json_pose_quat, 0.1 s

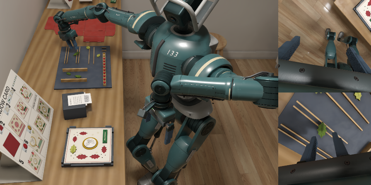R 238 -737 71, -24 13 -96, -43 88 22, 36. L 323 263 310, 0 0 -100, 0 -100 0, 110. Base. Camera 784 812 1084, -43 -63 -65, -84 53 4
{"right": {"position": [0.238, -0.737, 0.071], "rotation": [0.103, 0.232, -0.963, -0.091], "gripper": 0.036}, "left": {"position": [0.323, 0.263, 0.310], "rotation": [0.000, 1.000, 0.000, 0.001], "gripper": 0.110}, "base": [0.000, 0.000, 0.000]}

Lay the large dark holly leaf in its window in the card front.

{"right": {"position": [0.237, -0.743, 0.058], "rotation": [0.105, 0.231, -0.963, -0.088]}, "left": {"position": [0.323, 0.263, 0.309], "rotation": [0.000, 1.000, 0.000, 0.000]}}
